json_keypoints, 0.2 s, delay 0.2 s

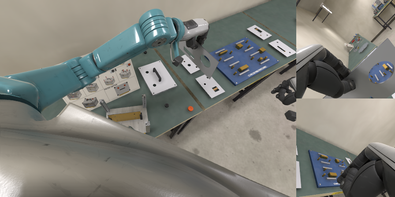R 507 -320 1155, 37 9 -92, 91 15 38, 0, tips 21 44 81, 17 47 124, 6 44 75. L 514 18 1259, 44 -23 -87, -69 54 -49, 0, tips 16 -39 124, 21 -51 126, 4 -52 125. Base. Head 23 62. Camera 76 25 1587, 44 19 -88, 39 -92 0
{"right": {"points": [462.3, -331.4, 1266.1, 497.6, -321.7, 1151.4, 515.9, -318.6, 1159.0], "thumb": [20.6, 43.7, 80.7], "index": [17.4, 46.6, 124.1], "middle": [6.0, 43.6, 74.5]}, "left": {"points": [461.5, 44.8, 1363.2, 507.5, 23.1, 1254.1, 521.2, 12.3, 1263.8], "thumb": [15.7, -39.4, 123.8], "index": [21.3, -51.2, 125.6], "middle": [3.8, -51.8, 124.7]}, "base": [0.0, 0.0, 0.000], "head": [0.401, 1.076]}

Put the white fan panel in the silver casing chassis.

{"right": {"points": [462.3, -331.3, 1266.2, 497.6, -321.7, 1151.5, 515.9, -318.7, 1159.1], "thumb": [20.6, 43.8, 80.7], "index": [17.0, 47.6, 124.8], "middle": [6.0, 43.6, 74.4]}, "left": {"points": [443.3, 95.5, 1343.3, 479.5, 66.2, 1232.2, 489.3, 51.3, 1241.2], "thumb": [17.9, -51.6, 119.6], "index": [20.2, -41.4, 121.7], "middle": [4.2, -47.3, 122.2]}, "base": [-0.1, 0.1, 0.000]}
